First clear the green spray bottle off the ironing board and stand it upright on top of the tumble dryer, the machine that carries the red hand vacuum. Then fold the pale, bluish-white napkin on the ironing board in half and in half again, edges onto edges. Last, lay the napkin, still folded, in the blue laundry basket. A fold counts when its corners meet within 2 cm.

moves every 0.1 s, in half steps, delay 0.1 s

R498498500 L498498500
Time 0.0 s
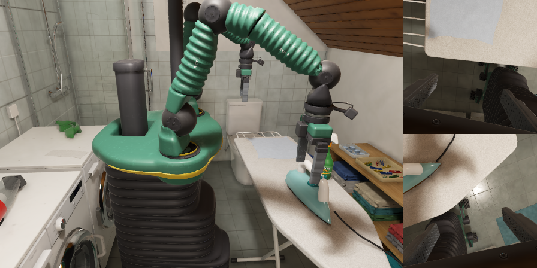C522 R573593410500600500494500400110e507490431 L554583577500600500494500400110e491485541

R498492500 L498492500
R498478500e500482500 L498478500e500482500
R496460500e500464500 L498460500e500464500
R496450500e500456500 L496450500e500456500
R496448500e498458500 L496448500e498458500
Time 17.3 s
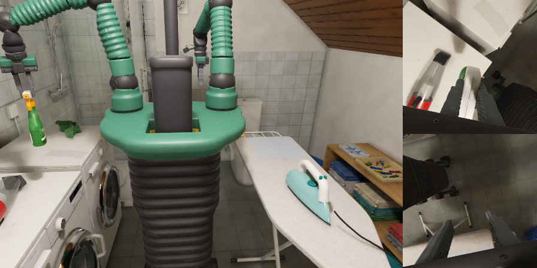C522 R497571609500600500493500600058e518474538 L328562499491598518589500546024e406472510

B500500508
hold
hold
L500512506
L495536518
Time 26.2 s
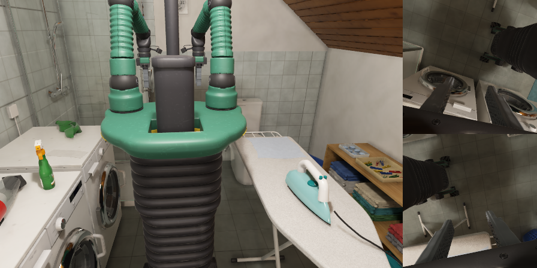C522 R495571610500600500490500600058e517474539 L426572602499600500514500401057e421474529

L504496502
hold
hold
hold
hold
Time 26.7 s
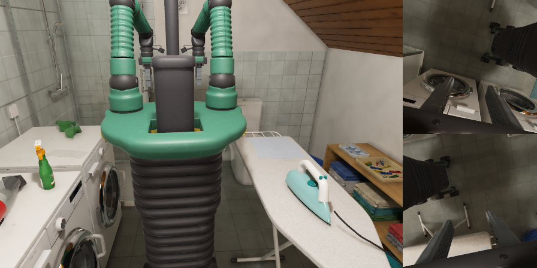C522 R495571609500600500490500600058e517474539 L427572603500600500511500401057e421475531

L498498498
L496498498
hold
hold
hold
B501500495
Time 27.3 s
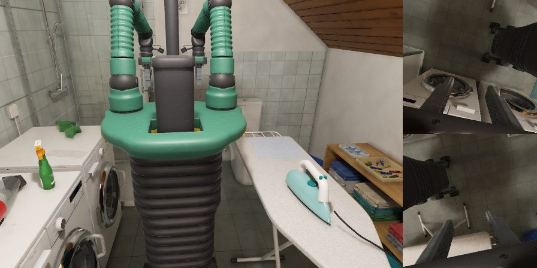C522 R495571609500600500490500600058e517474539 L427572603500600500511500401057e421475531

B502498482
B504496464
B505495450
B506494443
B506494444
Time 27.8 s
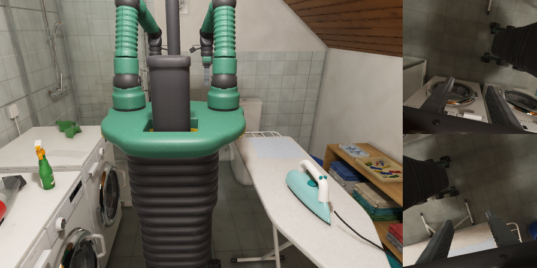C522 R510571608501600500503500600058e522474536 L441572610500600500499500400057e426475537

B505495453
B503497467
B502499484
B502502491
B505505484
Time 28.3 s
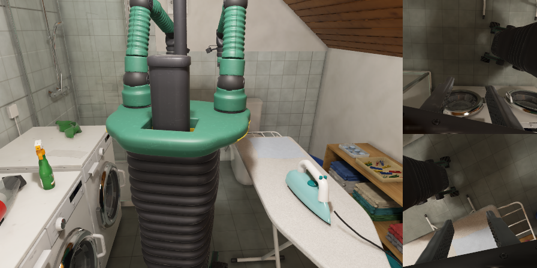C522 R527571604500600500516500599058e530474531 L460572615499600500486500401057e435475546

B509509472
B513512460
B516515450
B519517441
B522519433
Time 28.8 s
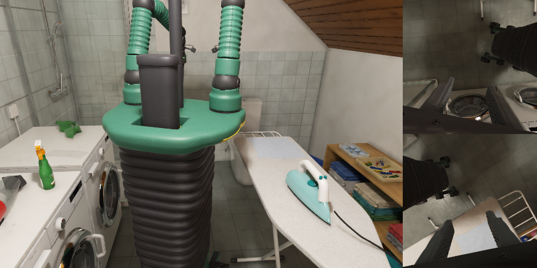C522 R536571603500600500530500595058e529474531 L471572624500600500472500404057e436475557

B524520428
B524521426
B524521425
B524521426
B523521430
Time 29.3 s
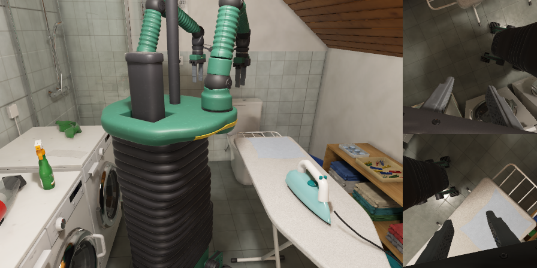C522 R554571598500600500555500583058e527474530 L497572636500600500446500416057e445475581

B521519435
B519517442
B516514451
B512511461
B509508473
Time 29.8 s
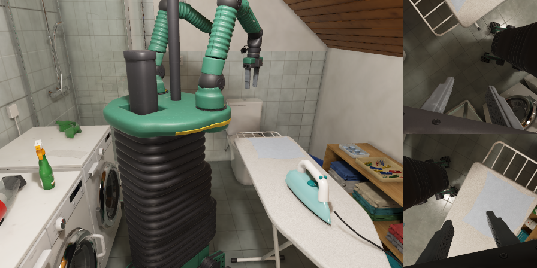C522 R566571591500600500572500569058e525474530 L519572641500600500429500430057e458475599

B505505485
B501502493
B500504490
B501510479
B502516466
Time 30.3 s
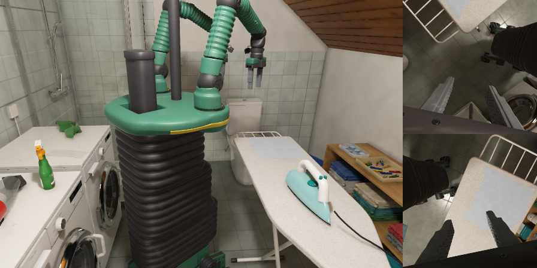C522 R569571587500600500576500564058e524474529 L525572639500600500425500434057e462475603

B502520455
B503525445
B504528437
B504531432
B505532428
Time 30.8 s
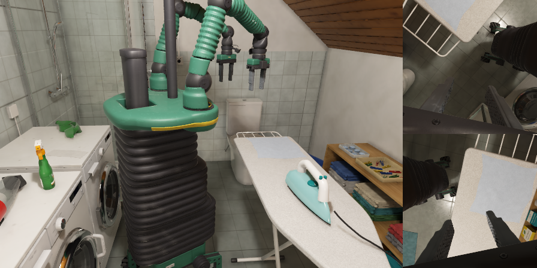C522 R569571575500600500589500545058e512474529 L538572636500600500412500453057e469475615

B505533425
B505533425
B505532428
B505530433
B504527440
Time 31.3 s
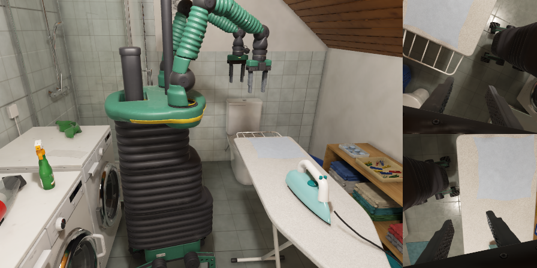C522 R566571560500600500598500519058e498474532 L553572628500600500402500479057e480475626

B503523448
B502519457
B502514469
B501508481
hold
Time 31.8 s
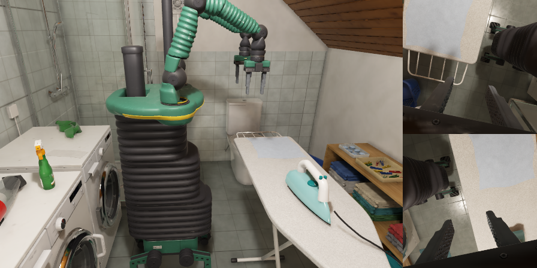C522 R563571554500600500600500505058e492474534 L560572622500600500400500493057e487475631

hold
hold
hold
hold
hold
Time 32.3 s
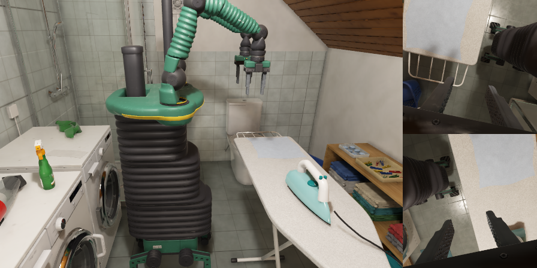C522 R562571552500600500600500504058e491474535 L560572621500600500400500494057e488475631

hold
hold
hold
R498500500 L498500500
R508514501 L508514501
R520532501 L520534501
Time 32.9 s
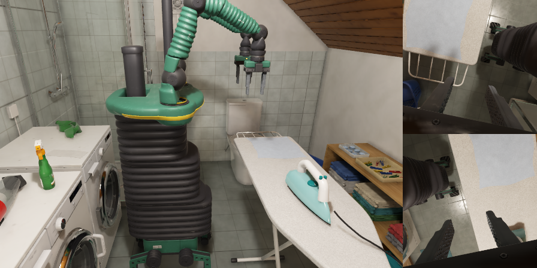C522 R562571553500600500600500504058e491474535 L560572621500600500400500494057e488475631

R536554503 L532554502
R548570504 L542568501
R552578506 L546576501
R552582506 L548580502
R552582506 L548582504
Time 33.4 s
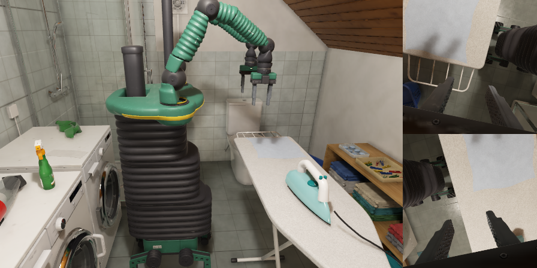C522 R573587554499600500600501504058e507481535 L569588622499600500400499494057e502481631

R552582504 L548582504
R554582504 L548582502
R554584506 L548584502
R554584506 L548584504
R554584504 L550582504
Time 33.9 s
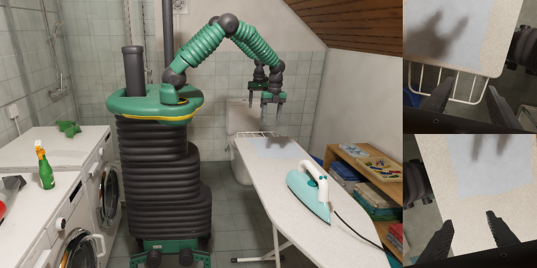C522 R587610555499600500600501504058e526497537 L583611622499600500400499494057e521496631

R554582504 L550582504
R554582506 L548582504
R554584506 L546582503
R550582506 L542580501498502498500
R538576505 L532574500
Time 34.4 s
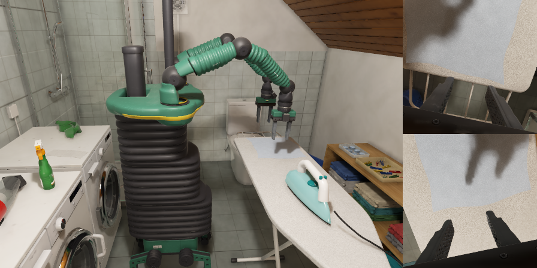C522 R603634556499600500600501504058e541520539 L596634623499600500400499494057e535518631

R526568502 L524568502500500496500
R516562501 L514560501
R508558501 L506554500
R502548500 L502544500
R500534500 L500534500
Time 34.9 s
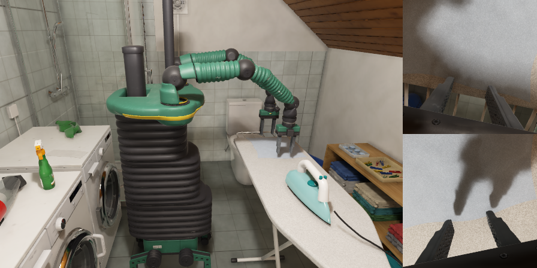C522 R610653557499600500600501504058e545542541 L602653623499600500400499495057e540537630

R498516500 L498516500
L496504500
hold
R496496500
hold
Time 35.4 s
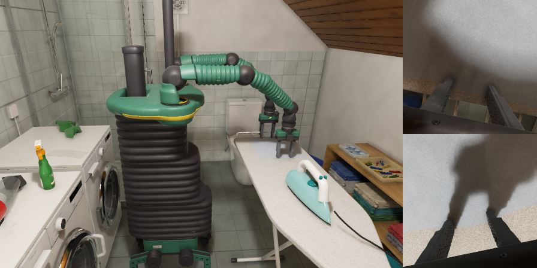C522 R610658557500600500600500504058e546546542 L603658623500600500400500495057e541541630

hold
R496500500 L498498500
R492504499 L500502500
R492506499 L500504500
R496506500 L498506500
R496510500500500500497 L496508500
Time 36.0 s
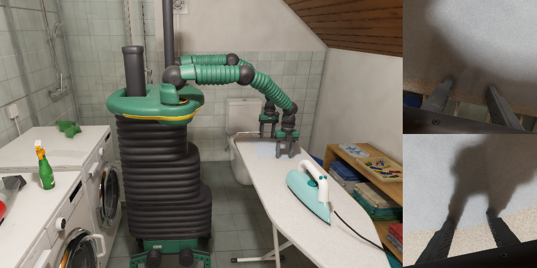C522 R610659557500600500600500504058e546546542 L603659623500600500400500495057e541542630

L498508500
R498508498
hold
L498510500
R498510500
